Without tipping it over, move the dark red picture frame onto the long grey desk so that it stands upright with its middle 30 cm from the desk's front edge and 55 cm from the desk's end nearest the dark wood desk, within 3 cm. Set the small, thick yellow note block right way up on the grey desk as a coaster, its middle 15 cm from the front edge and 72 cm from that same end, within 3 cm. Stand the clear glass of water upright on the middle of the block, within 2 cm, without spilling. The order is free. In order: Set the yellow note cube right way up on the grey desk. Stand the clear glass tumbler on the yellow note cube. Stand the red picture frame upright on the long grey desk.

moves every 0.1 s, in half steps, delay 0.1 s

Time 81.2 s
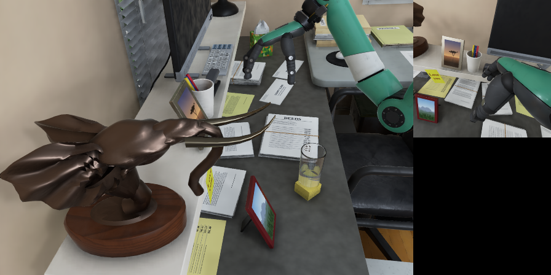C538 R542617468483592465405495531110t522493653i530623655m506623655

R502494517
R500496507503500500500
hold
R500500500
hold
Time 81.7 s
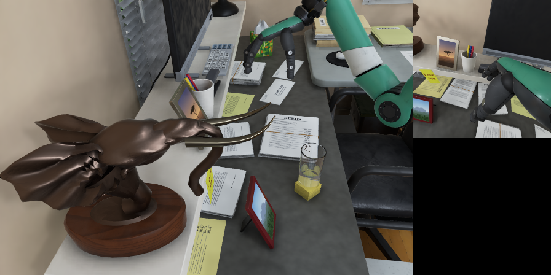C538 R542616473483593466406494532110t522493653i530623655m506623655

hold
hold
hold
hold
hold
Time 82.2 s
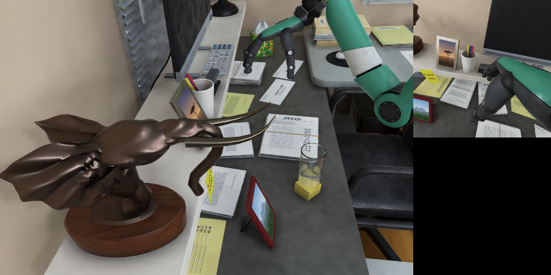C538 R542616473483593467406494533110t522493653i530623655m506623655

hold
hold
hold
hold
hold
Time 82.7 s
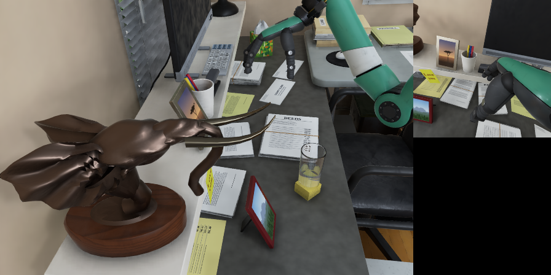C538 R542616473483593466406494533110t522493653i530623655m506623655

hold
hold
hold
hold
hold
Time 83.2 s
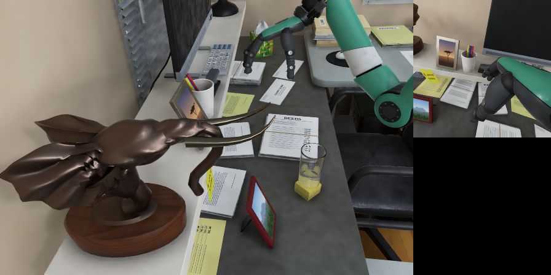C538 R542616473483593466406494533110t522493653i530623655m506623655

done
